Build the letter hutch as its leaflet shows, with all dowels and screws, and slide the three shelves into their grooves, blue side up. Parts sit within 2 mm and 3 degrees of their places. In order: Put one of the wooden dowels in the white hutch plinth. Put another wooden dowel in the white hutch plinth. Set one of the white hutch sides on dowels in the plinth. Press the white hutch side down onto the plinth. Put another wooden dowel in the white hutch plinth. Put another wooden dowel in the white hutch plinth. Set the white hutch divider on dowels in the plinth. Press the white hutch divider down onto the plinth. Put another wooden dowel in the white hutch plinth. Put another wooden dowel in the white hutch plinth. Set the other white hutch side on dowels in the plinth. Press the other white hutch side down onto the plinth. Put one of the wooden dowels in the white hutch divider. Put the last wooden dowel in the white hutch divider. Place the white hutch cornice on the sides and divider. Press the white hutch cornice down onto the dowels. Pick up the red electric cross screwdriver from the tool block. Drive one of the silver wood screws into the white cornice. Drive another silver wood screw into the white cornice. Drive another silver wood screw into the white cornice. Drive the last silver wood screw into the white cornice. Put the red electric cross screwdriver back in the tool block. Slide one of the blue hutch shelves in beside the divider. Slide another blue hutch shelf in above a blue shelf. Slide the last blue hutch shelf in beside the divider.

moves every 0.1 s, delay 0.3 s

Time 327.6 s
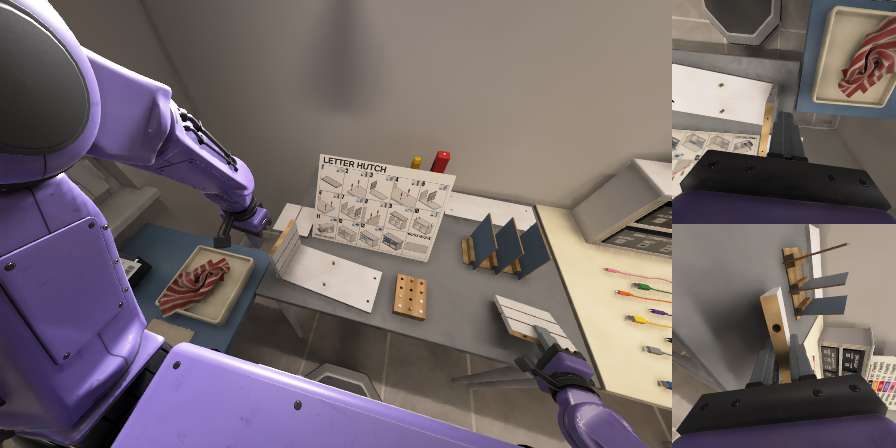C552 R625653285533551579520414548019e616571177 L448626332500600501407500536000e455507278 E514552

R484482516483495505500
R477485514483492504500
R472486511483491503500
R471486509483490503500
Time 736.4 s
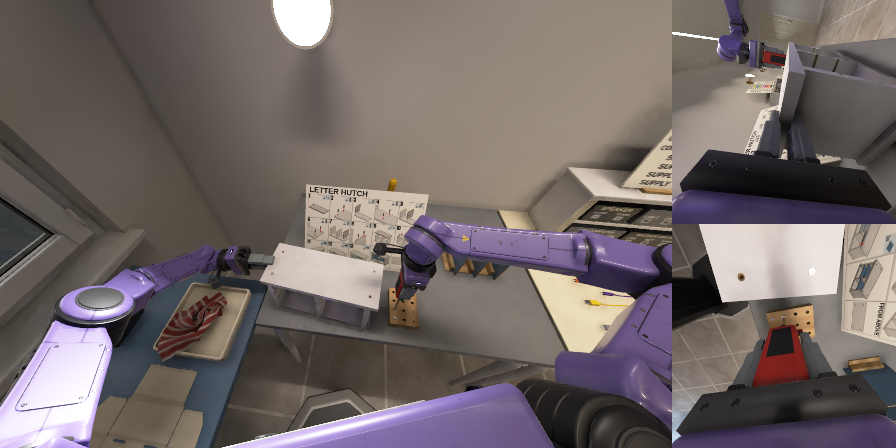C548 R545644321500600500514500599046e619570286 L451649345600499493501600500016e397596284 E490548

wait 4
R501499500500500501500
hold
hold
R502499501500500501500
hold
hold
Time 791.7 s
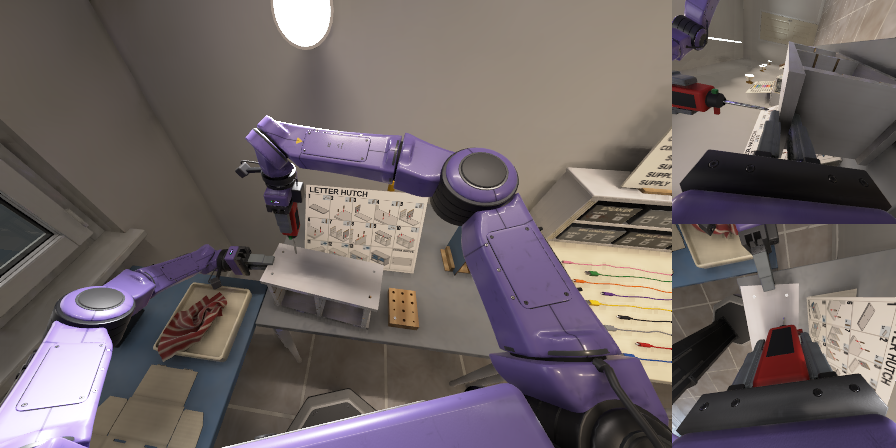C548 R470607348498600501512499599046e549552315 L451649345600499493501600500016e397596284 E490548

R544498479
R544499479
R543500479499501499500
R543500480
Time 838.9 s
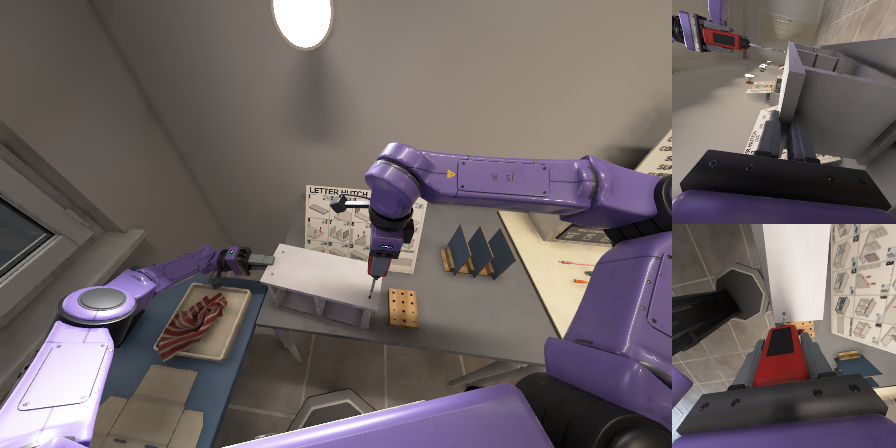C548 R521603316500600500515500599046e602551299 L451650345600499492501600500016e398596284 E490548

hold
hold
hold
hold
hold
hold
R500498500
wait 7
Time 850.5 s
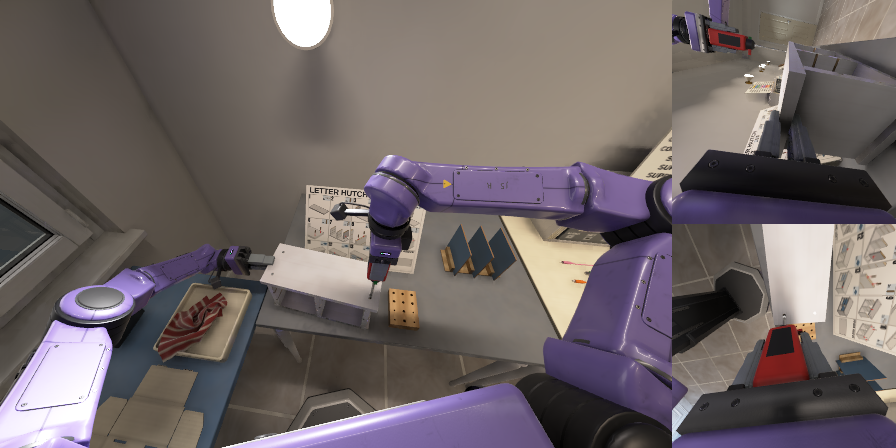C548 R521608316500600500515500599046e603552299 L451649344600500492500600500016e398596284 E490548

hold
hold
hold
hold
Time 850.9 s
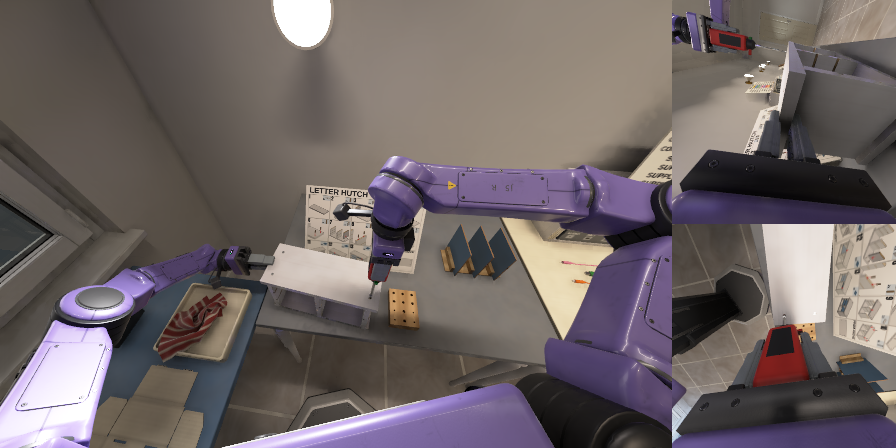C548 R522608316498600500515500599046e605553298 L451649344600500492500600500016e398596284 E490548

hold
hold
hold
hold
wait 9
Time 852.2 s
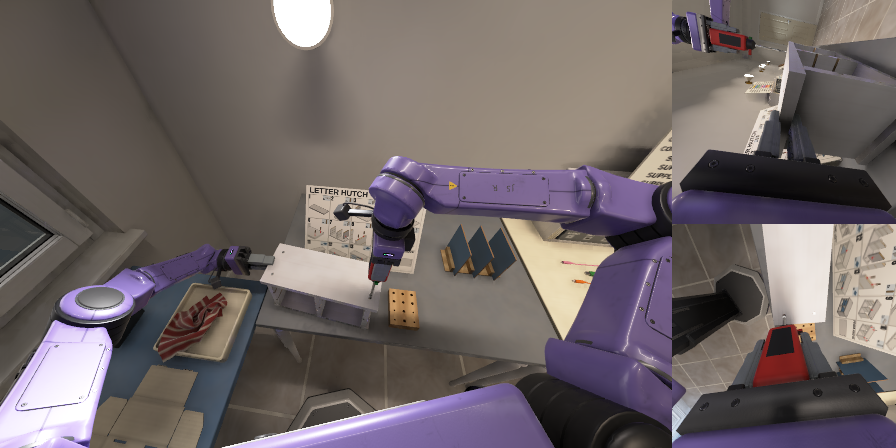C548 R522608316499600500515500599046e605553298 L451649344600500492500600500016e398596284 E490548

hold
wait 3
R500500498
hold
R500501499
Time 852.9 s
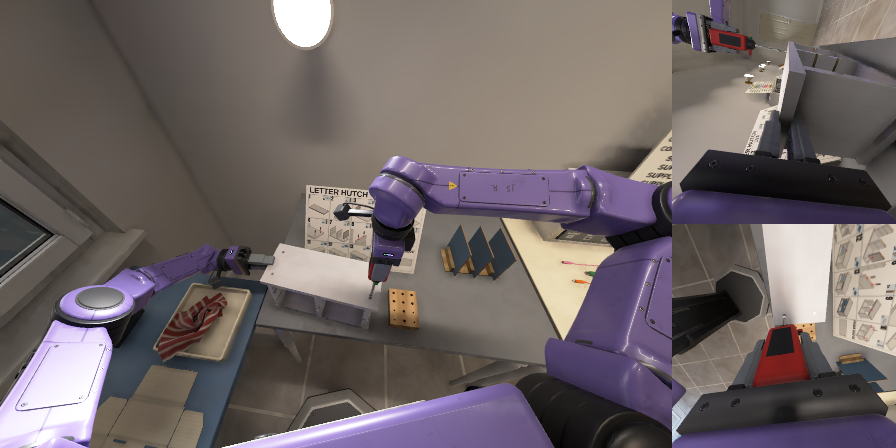C548 R522608316499600500515500599046e605553298 L451649344600500492500600500016e398596284 E490548

hold
R500501499
hold
hold
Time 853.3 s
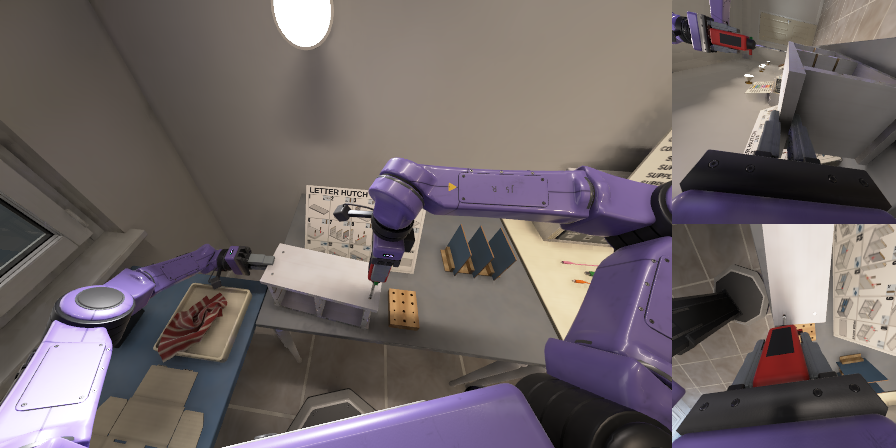C548 R522609316498600500515500599046e605553298 L451649344600500492500600500016e398596284 E490548

R501500499
hold
hold
R500499499 L500496499
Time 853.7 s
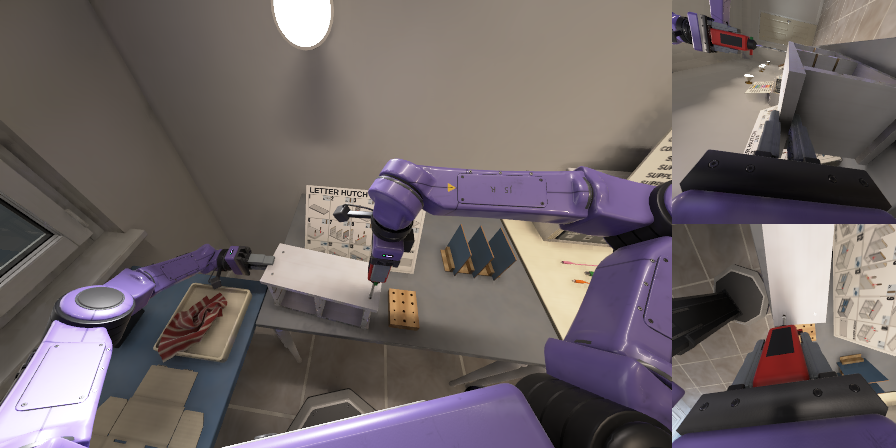C548 R521609316499600500515500599046e605554298 L451649344600500492500600500016e398596284 E490548

hold
hold
hold
hold
R500498499
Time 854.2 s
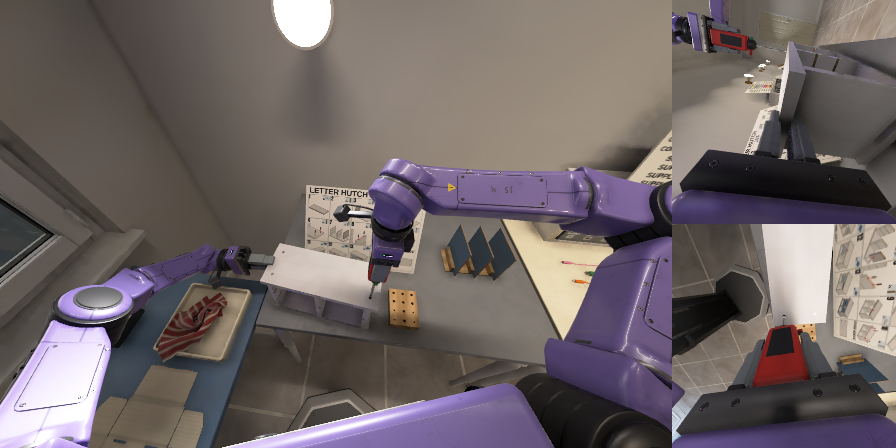C548 R522609316499600500515500599046e604554298 L451649344600500492500600500016e397595284 E490548

R500499499
R500501499
R500502499
R500503499
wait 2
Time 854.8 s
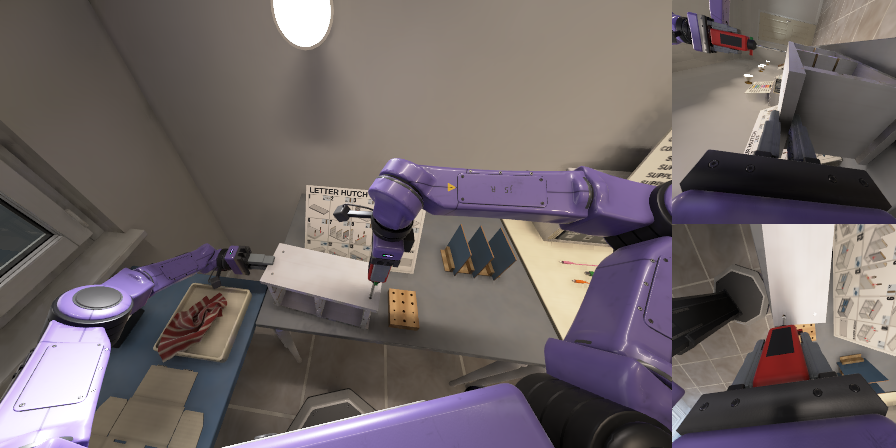C548 R521609316499600500515500599046e604554298 L451649344600501492499600500016e397595284 E490548

hold
hold
R500502499
hold
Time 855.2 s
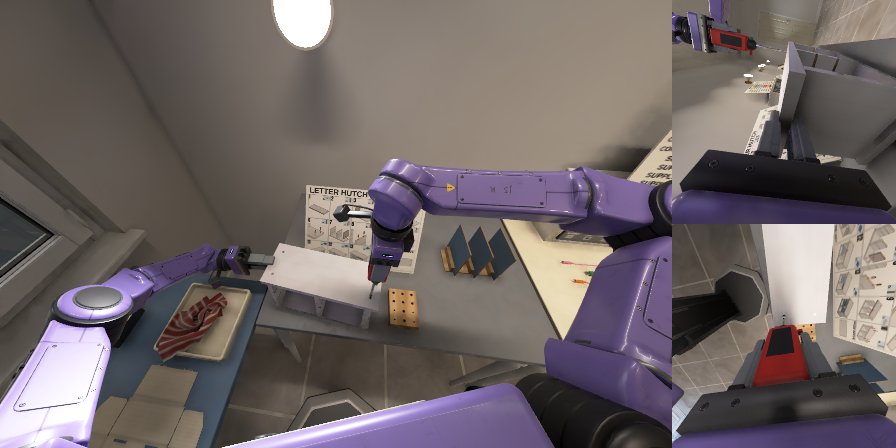C548 R521609316499600500515500599046e604554298 L451649345600501493499600500016e397595284 E490548

hold
hold
R500502499
hold
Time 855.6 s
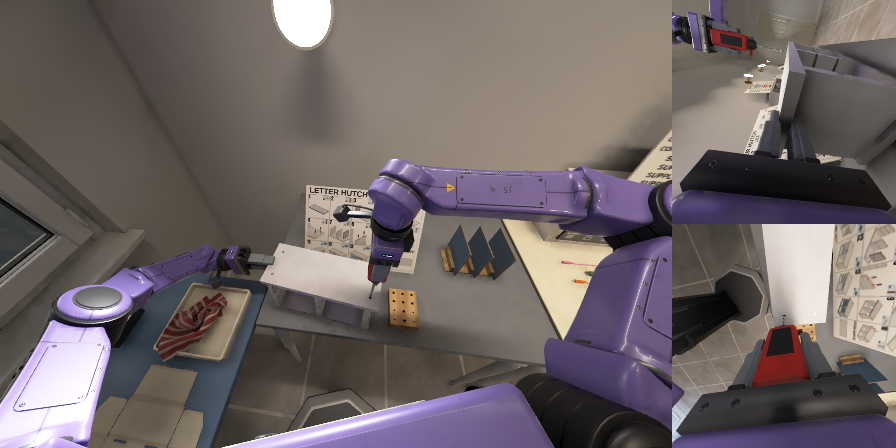C548 R521609316499600500515500599046e604554298 L451649345600501492499600500016e397595284 E490548

R500503499
hold
hold
R500502499
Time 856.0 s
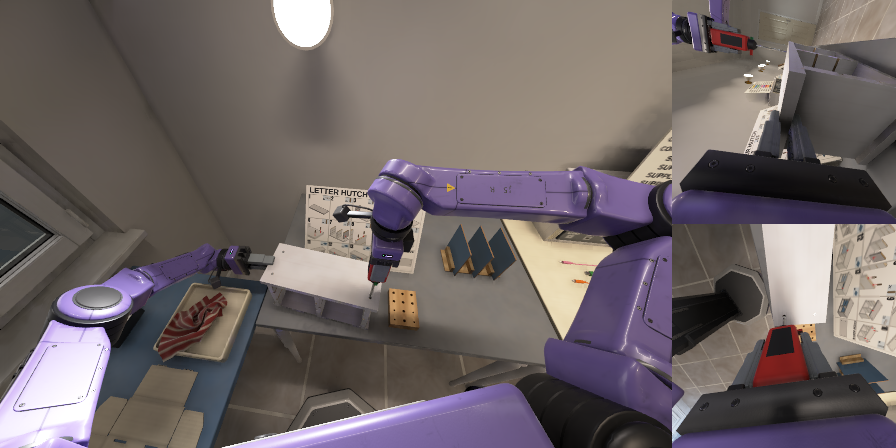C548 R521609316499600500515500599046e604554298 L451649345600501492499600500016e397595284 E490548

hold
hold
hold
R501503499
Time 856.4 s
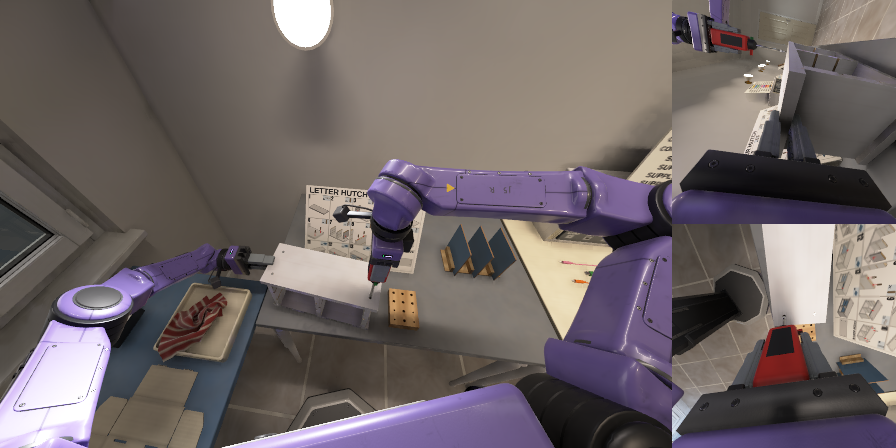C548 R521609316499600500514500599046e604554298 L451649345600501492499600500016e397595284 E490548

hold
R500499499500500500500 L500496499
hold
hold
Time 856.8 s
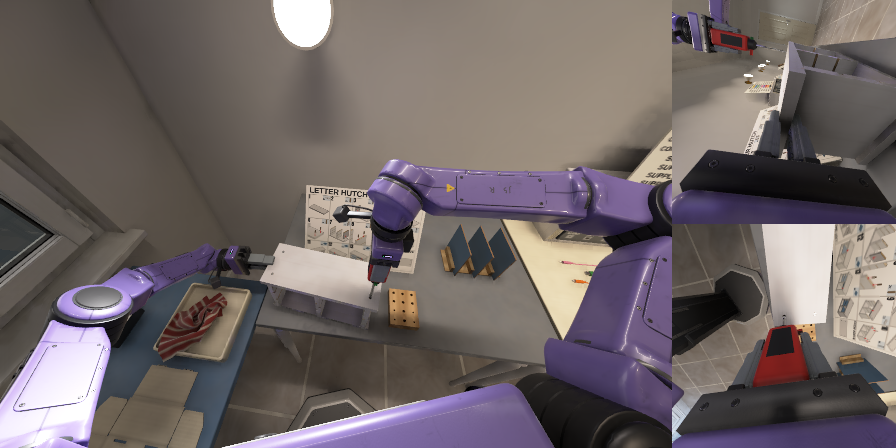C548 R521609316499600500514500599046e605554298 L451649345600501492499600500016e397595284 E490548

hold
R500499499
hold
R500500499
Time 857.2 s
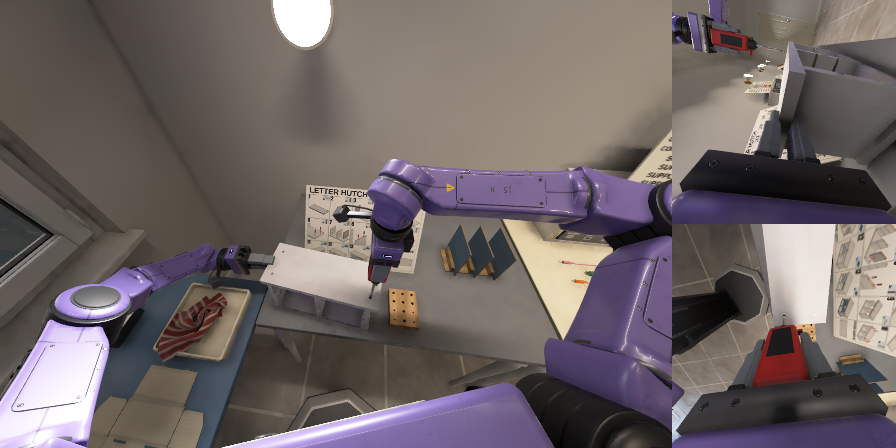C548 R521609316499600500514500599046e604553298 L451649344600501492499600500016e397595284 E490548

R500502499
R500503499
hold
R500504499
R500505499
hold
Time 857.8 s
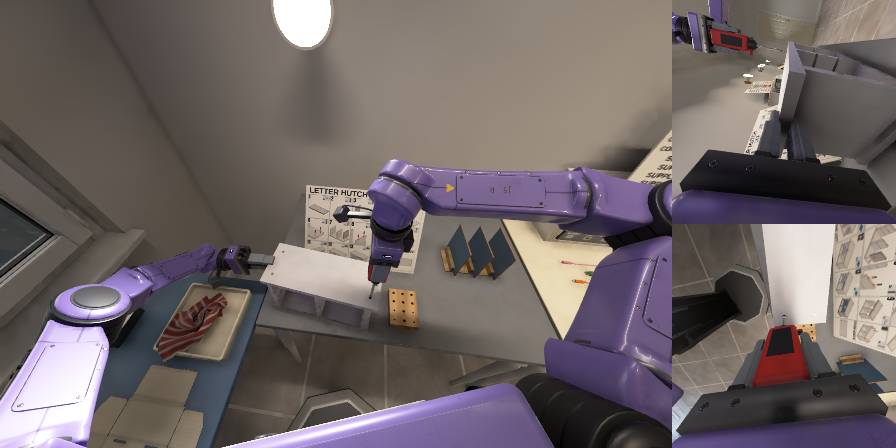C548 R521609316499600500514500599046e604554298 L451649345600501493499600500016e397595284 E490548

hold
hold
R500505499
R501505499
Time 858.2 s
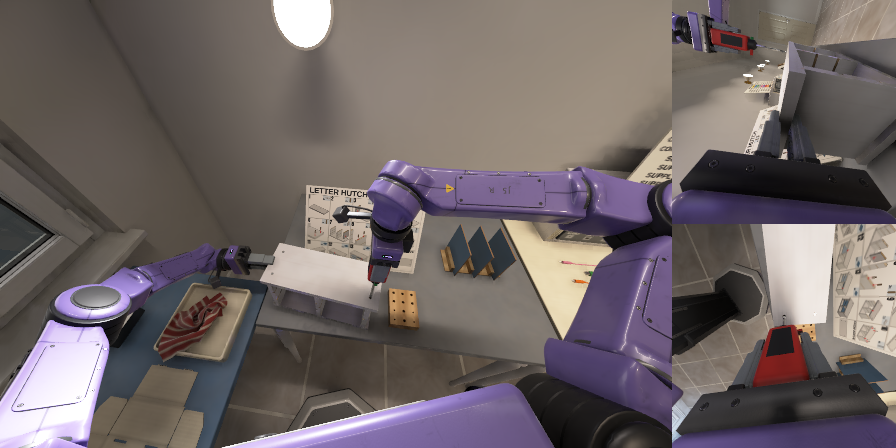C548 R521609316499600501514500599046e604554298 L451649345600501493499600500016e397595284 E490548

R501506499
hold
hold
R500506500
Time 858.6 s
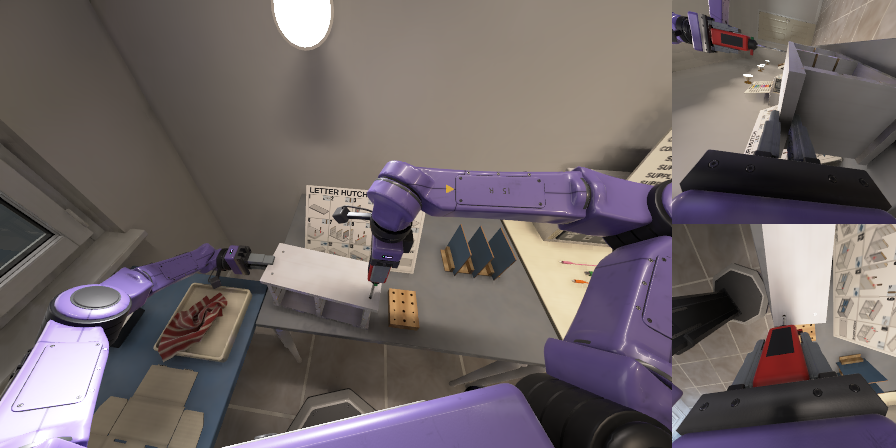C548 R522610316499600501514500599046e604554298 L451649345600501493499600500016e397595284 E490548

hold
R500506499
R501507499
hold
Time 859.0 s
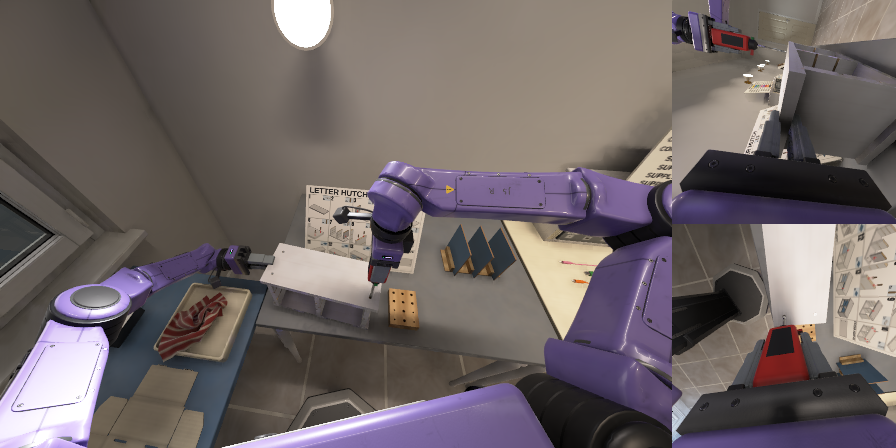C548 R521610316499600500514500599046e604554298 L451649345600501493499600500016e397595284 E490548

hold
hold
R500507499
hold
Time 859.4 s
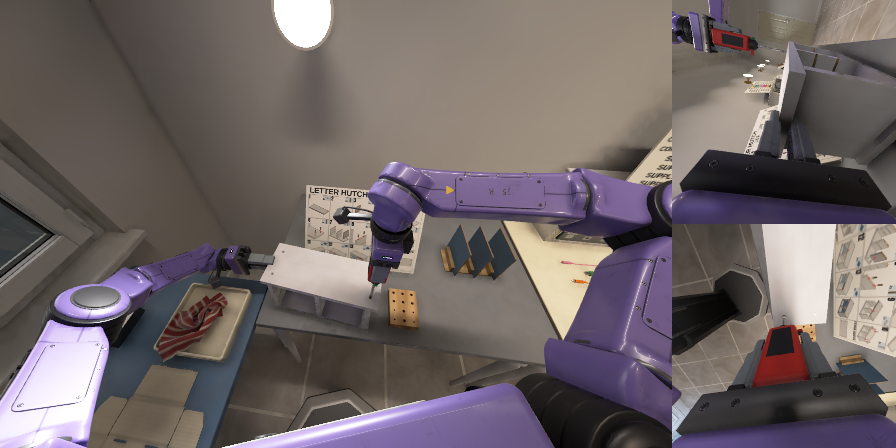C548 R522610316499600501514499599046e605554298 L451649345600501493499600500016e397595284 E490548

hold
R500507500
R501507500
hold
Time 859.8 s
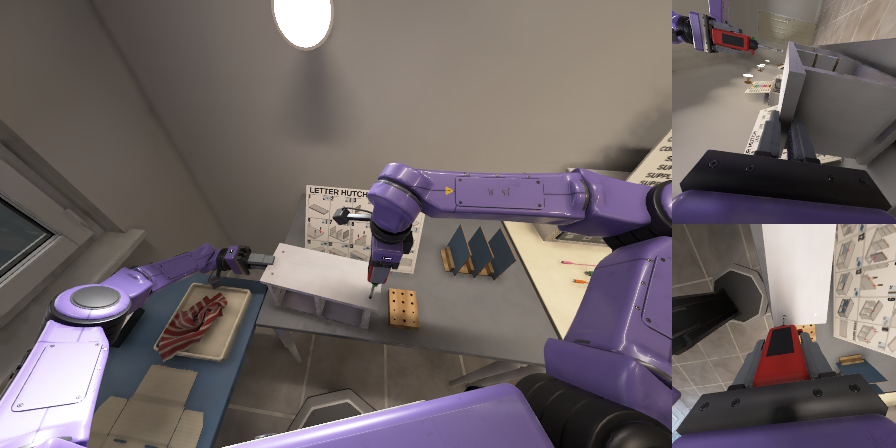C548 R521610316499600501514499599046e604554298 L451649345600501493499600500016e397595284 E490548

R501508499
hold
hold
hold
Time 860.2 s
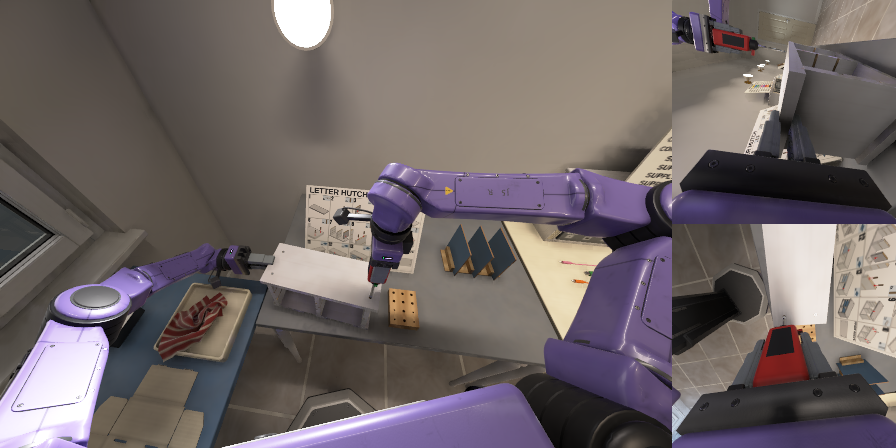C548 R522611316499600501514500599046e605554298 L451649345600501493499600500016e397595284 E490548

R500508500
R501508500499501501500
hold
R501508500
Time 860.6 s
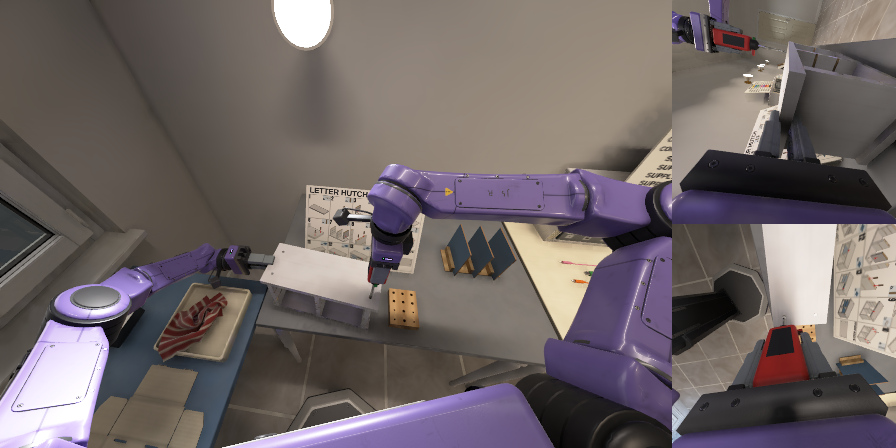C548 R522611316499600501514499599046e604554299 L451649345600501493499600500016e397595284 E490548

R501508499
R501509499
hold
hold
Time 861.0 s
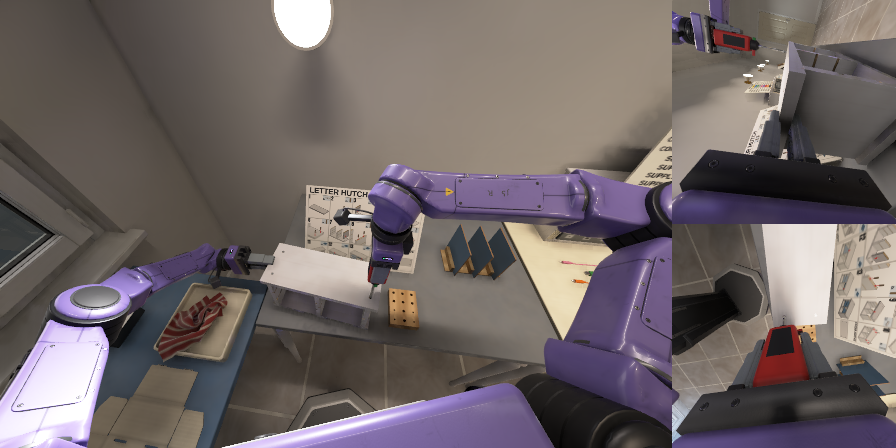C548 R522611316498600500514500599046e605554298 L451649345600501493499600500016e397595284 E490548

hold
hold
R501508500
R501509500
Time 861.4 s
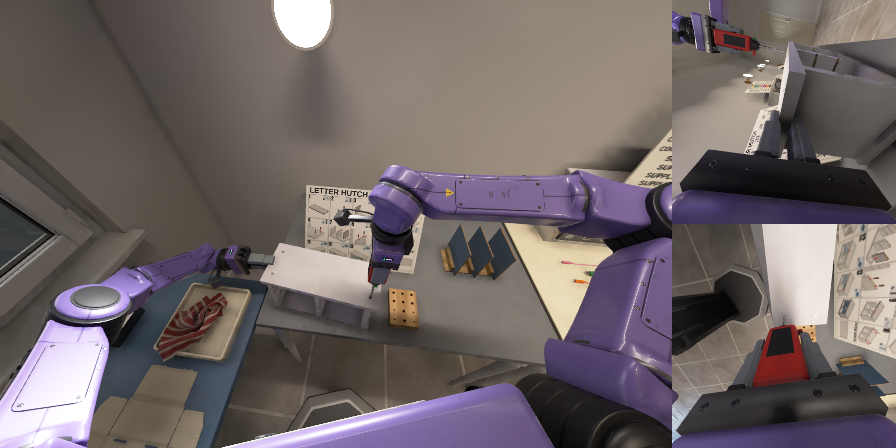C548 R522611316498600501513500599046e605555298 L451649345600501493499600500016e397595284 E490548

hold
hold
R501508499
R501509499
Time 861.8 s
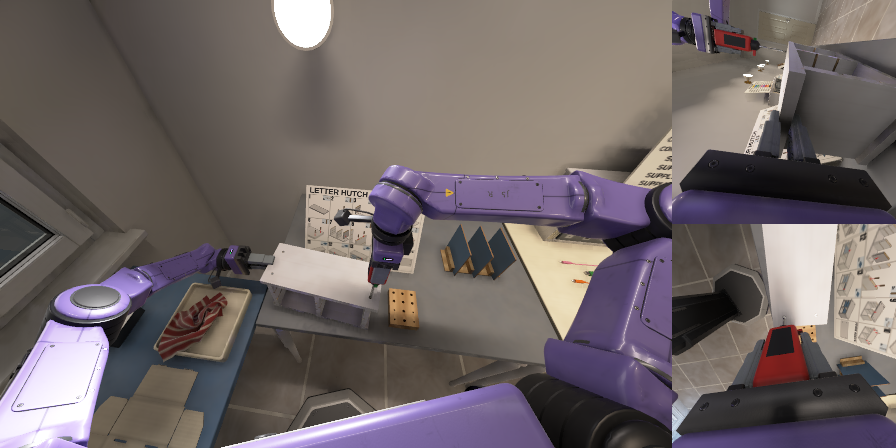C548 R522612316498600500513500599046e605555298 L451649345600501493499600500016e397595284 E490548

hold
hold
hold
hold
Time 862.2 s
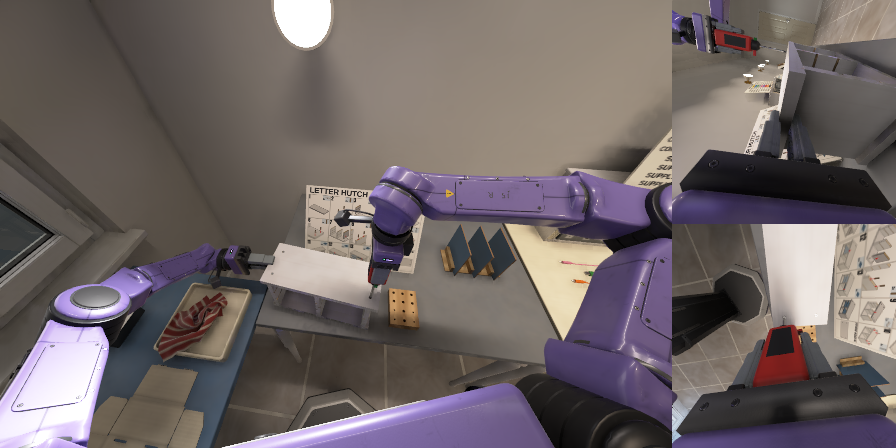C548 R522612316498600501513500599046e605555298 L451649345600501493499600500016e397595284 E490548

hold
R501509500
hold
hold
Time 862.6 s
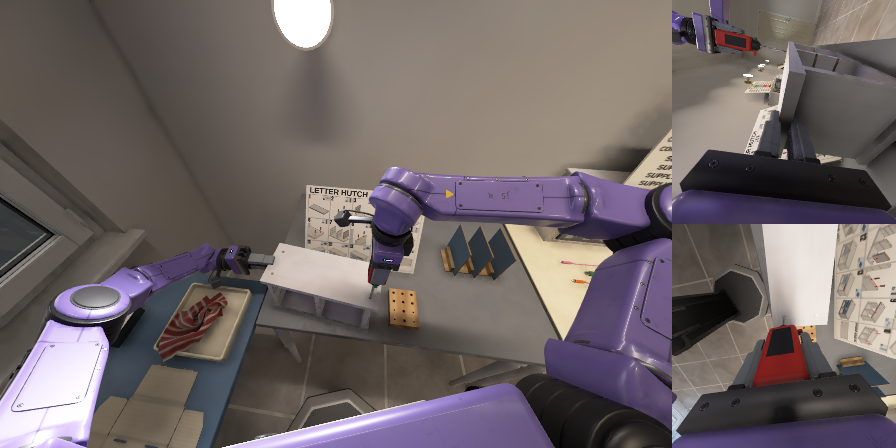C548 R522612316498600501513500599046e605555298 L451649345600501493499600500016e397594284 E490548

hold
hold
R501509499
hold
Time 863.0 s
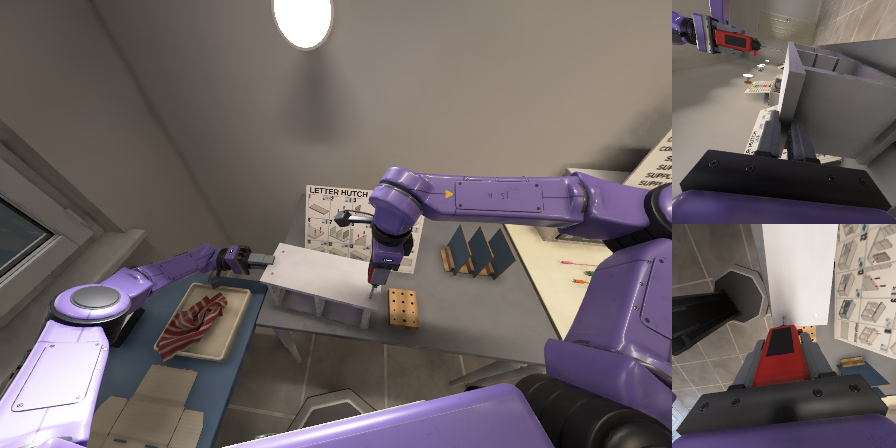C548 R522612316498600500513500599046e605555298 L451649345600501493499600500016e397594284 E490548

hold
hold
hold
R501509500
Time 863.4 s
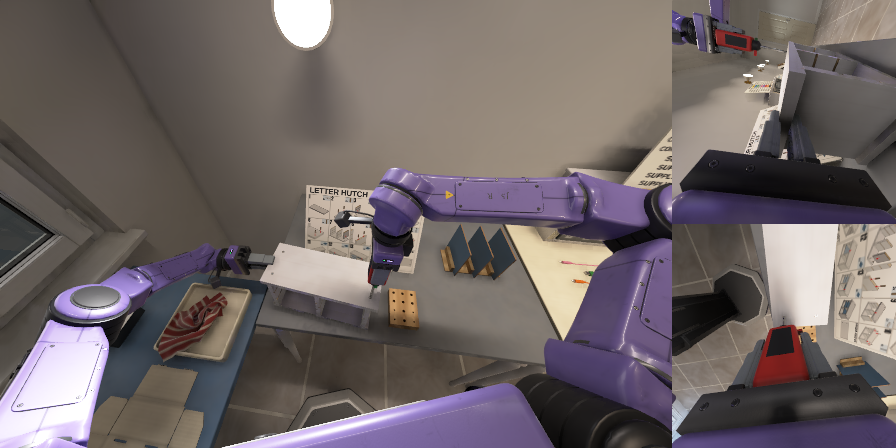C548 R522612316498600501513499599046e605555298 L451649345600501493499600500016e397594284 E490548

hold
hold
hold
hold
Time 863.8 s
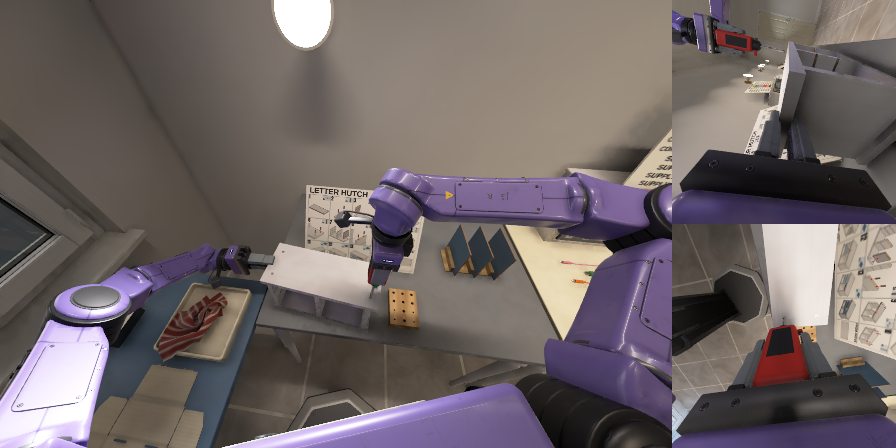C548 R522613316498600501513500599046e605555298 L452649345600501493499600500016e397595284 E490548

hold
hold
R501509499
hold
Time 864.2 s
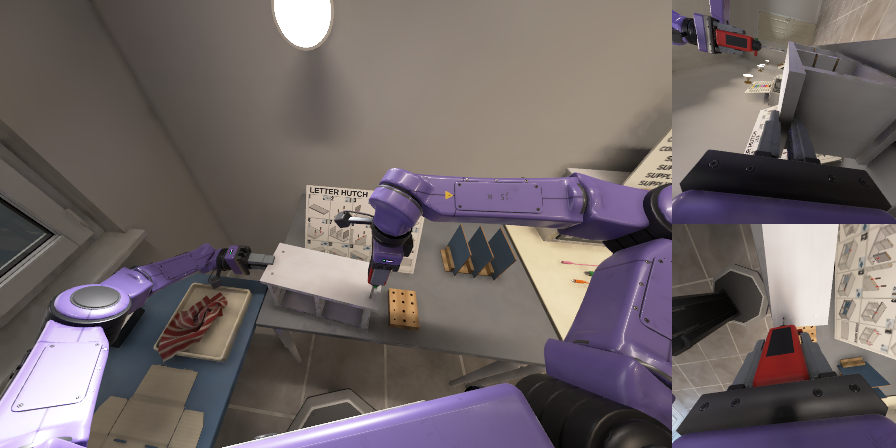C548 R522613316498600501513500599046e605555298 L452649345600501493499600500016e397594284 E490548

hold
hold
hold
R501508500
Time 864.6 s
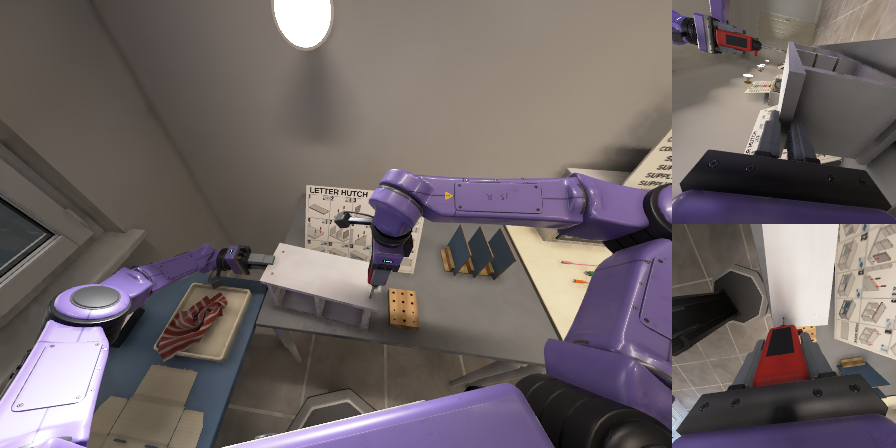C548 R522613316498600501513499599046e605555298 L451649345600501493499600500016e397594284 E490548

hold
R502509500
hold
hold
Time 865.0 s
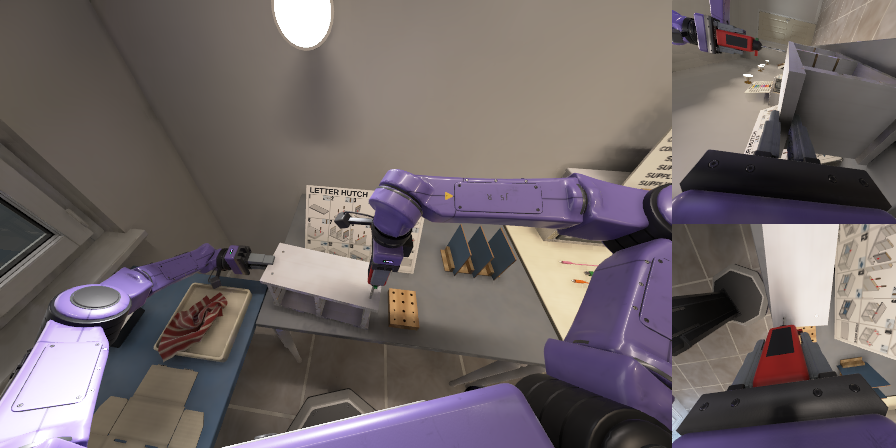C548 R522613316498600501513500599046e605555298 L452649345600501493499600500016e397594284 E490548

hold
hold
hold
hold
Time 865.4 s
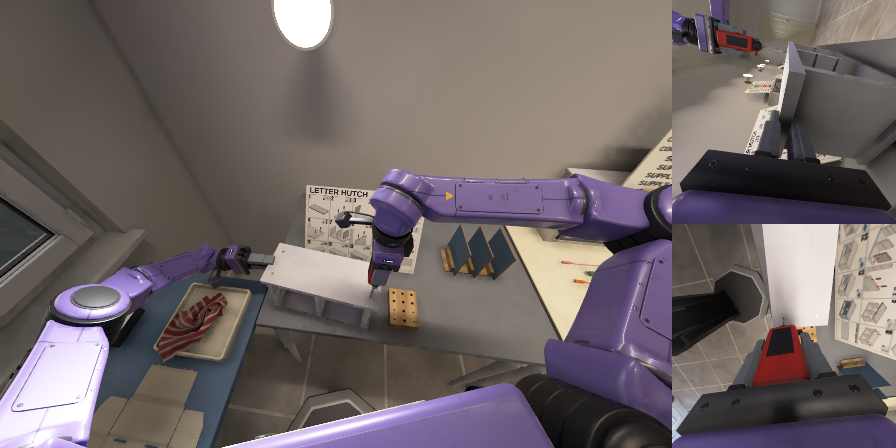C548 R522613316498600501513500599046e606556298 L452649345600501493499600500016e397594284 E490548

hold
hold
hold
hold
hold
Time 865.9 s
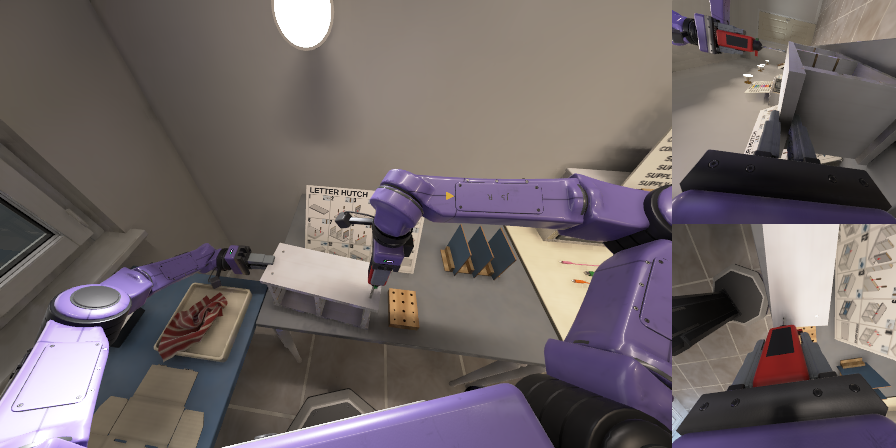C548 R522613316498600500513500599046e606556298 L452649345600501493499600500016e397594284 E490548

hold
hold
hold
hold
hold
